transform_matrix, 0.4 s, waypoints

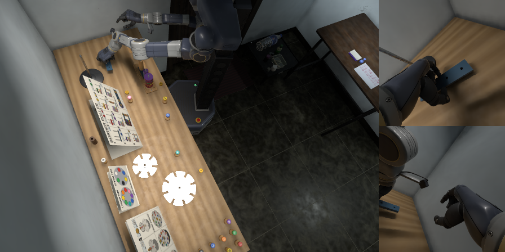R 518 -206 171, 77 0 -64, 64 0 77, 25, tips 15 19 124, 15 75 126, 7 44 74, -10 40 66, -22 39 60. L 624 -21 31, 0 0 -100, -96 -28 0, 19, tips 17 -23 107, 17 -69 107, 7 -44 64, -9 -41 57, -21 -41 52. Base. Camera 303 948 1393, -14 -34 -93, -99 6 13
right matrix: 0.001 0.642 0.767 0.518 1.000 -0.001 -0.001 -0.206 0.000 0.767 -0.642 0.171; gripper: 0.025; thumb: 0.015 0.019 0.124; index: 0.015 0.075 0.126; middle: 0.007 0.044 0.074; ring: -0.010 0.040 0.066; little: -0.022 0.039 0.060
left matrix: 0.280 -0.960 0.002 0.624 -0.960 -0.280 0.000 -0.021 0.001 -0.002 -1.000 0.031; gripper: 0.019; thumb: 0.017 -0.023 0.107; index: 0.017 -0.069 0.107; middle: 0.007 -0.044 0.064; ring: -0.009 -0.041 0.057; little: -0.021 -0.041 0.052
base: 0.000 0.000 0.000

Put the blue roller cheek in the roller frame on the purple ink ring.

right matrix: 0.002 0.642 0.767 0.518 1.000 0.000 -0.003 -0.205 -0.002 0.767 -0.642 0.172; thumb: 0.015 0.020 0.124; index: 0.015 0.074 0.126; little: -0.021 0.039 0.059
left matrix: -0.013 -1.000 0.004 0.611 -1.000 0.013 0.002 0.005 -0.002 -0.003 -1.000 0.075; gripper: 0.004; thumb: 0.017 -0.031 0.104; index: 0.018 -0.059 0.104; middle: 0.007 -0.045 0.063; ring: -0.010 -0.043 0.056; little: -0.021 -0.042 0.051
